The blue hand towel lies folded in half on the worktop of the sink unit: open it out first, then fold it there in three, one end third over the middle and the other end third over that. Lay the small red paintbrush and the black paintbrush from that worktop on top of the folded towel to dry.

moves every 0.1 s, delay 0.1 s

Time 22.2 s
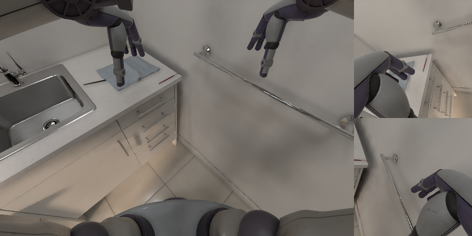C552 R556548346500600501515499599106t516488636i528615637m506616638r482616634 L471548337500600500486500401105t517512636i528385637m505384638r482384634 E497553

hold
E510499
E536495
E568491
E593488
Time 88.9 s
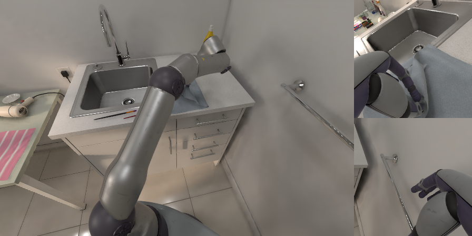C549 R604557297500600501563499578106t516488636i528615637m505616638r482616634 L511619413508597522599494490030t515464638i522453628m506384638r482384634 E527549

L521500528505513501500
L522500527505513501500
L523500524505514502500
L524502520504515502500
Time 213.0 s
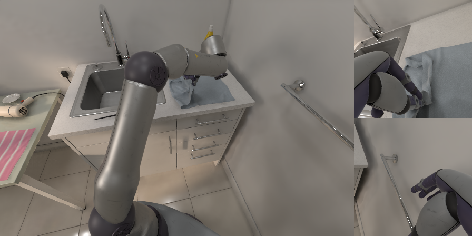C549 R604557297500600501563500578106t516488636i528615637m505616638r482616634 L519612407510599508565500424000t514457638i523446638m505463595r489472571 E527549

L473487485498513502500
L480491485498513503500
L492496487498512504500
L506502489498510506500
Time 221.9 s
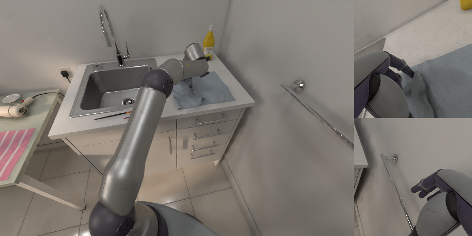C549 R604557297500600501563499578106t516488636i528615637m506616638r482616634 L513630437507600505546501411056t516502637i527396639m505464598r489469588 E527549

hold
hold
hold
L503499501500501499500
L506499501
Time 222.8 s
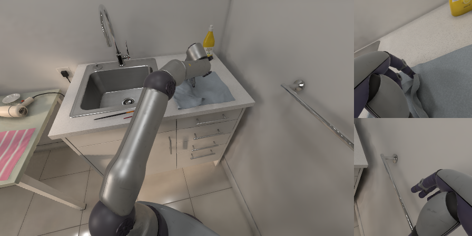C549 R604557297500600501563499578106t516488636i528615637m505616638r482616634 L518630438510599506543501410056t516502637i527396639m506464598r489469588 E527549

L517493502501503497500
L515489499501504498500
L512483494500505499500
L510480489500507500500
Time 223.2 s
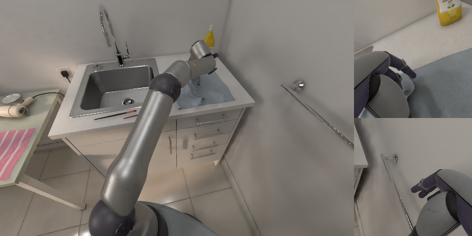C549 R604557297500600501563499578106t516488636i528615637m505616638r482616634 L526626439515599506538500407056t516502637i527396639m505464598r489469588 E527549

L506481489500507501500
L504487491500505502500
L502494495499503501500
hold
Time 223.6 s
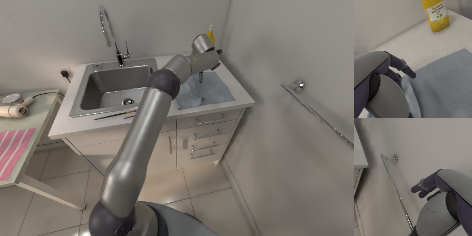C549 R604557297500600501563499578106t516488636i528615637m506616638r482616634 L529619434513599505530501405056t516502637i527396639m505464598r489469588 E527549

hold
L499500500
hold
L502499498t501494500i500504500
L509499494500499500500t500488500i499509499
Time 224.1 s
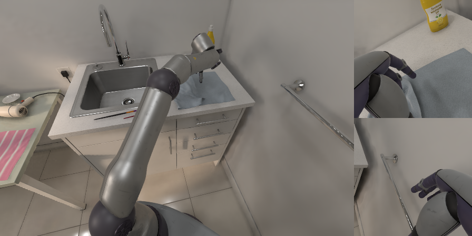C549 R604557297500600501563499578106t516488636i528615637m506616638r482616634 L529619434514599504529500404056t516502637i527396639m505464598r489469588 E527549

L518498487500497500500t500487500i499510500
L528498479500496499500t500487500i499511500
L535498474500495499500t500488500i499512500
L539498472499495499500t500489500i499511500
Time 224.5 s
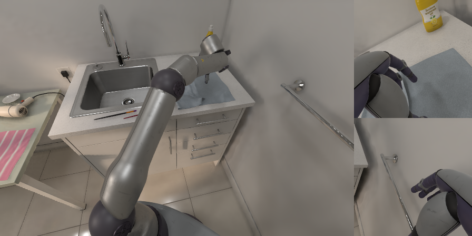C549 R604557297500600501563499578106t516488636i528615637m506616638r482616634 L538618427514599505533500406035t516487637i526408638m506464598r489469588 E527549

L541499471499496500500t500491500i499512500
L541501471499497502500t500492500i499512500
L543504471499498503500t500493500i499506500
L542506473499499503500t500498500i499504500
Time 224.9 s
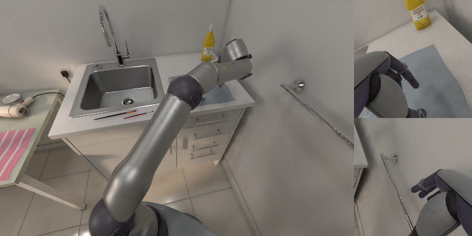C549 R604557297500600501563499578106t516488636i528615637m506616638r482616634 L556618415513599505539499408016t516476637i525423638m506464598r489469588 E527549

L538508476499500503500t500497500
L531512481499501503500t500496499i499507498m500500499r500501499
L522512487t500499500i500501500m500500501r500501500
L512510494500500501500t500499500
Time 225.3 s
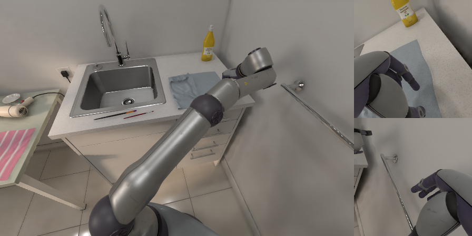C549 R604557297500600501563499578106t516488636i528615637m506616638r482616634 L571622405509600503539500408009t516472636i524428638m505464598r489469588 E527549

L504507498m500500501r500500501
hold
hold
hold
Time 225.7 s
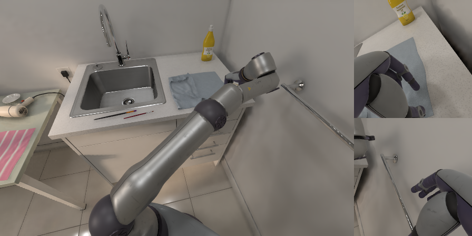C549 R604557297500600501563499578106t516488636i528615637m505616638r482616634 L573625404508600504539500408010t516472637i524426638m505464599r489470588 E527549

hold
L500503502500501500500
L500506503500502499500
L500509503500502499500
L499511503500502498500
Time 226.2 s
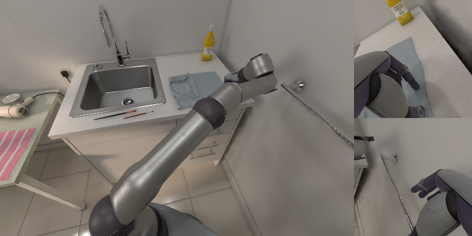C549 R604557297500600501563499578106t516488636i528615637m506616638r482616634 L573626404509600503538500407010t516472637i524426638m505464599r489470588 E527549

L500510502
L499506501
L501504500
hold
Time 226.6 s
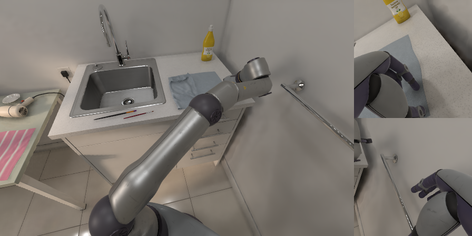C549 R604557297500600501563499578106t516488636i528615637m506616638r482616634 L573630405510599503536499407010t516472637i524426638m505464599r489470588 E527549

hold
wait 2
L500502500
L500504500
L500504500
